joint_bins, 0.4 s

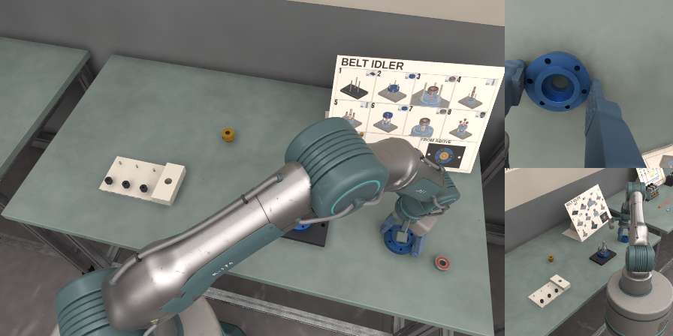R joints 50 59 79 10 45 -30, 467 -467 15, 6 12 -99, 46 88 14, 76. Torso joints 268. Base. Camera -24 -268 938, 53 18 -83, 27 -96 -3

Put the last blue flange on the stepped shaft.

121 99 158 130 123 156 176 128 128 128 128
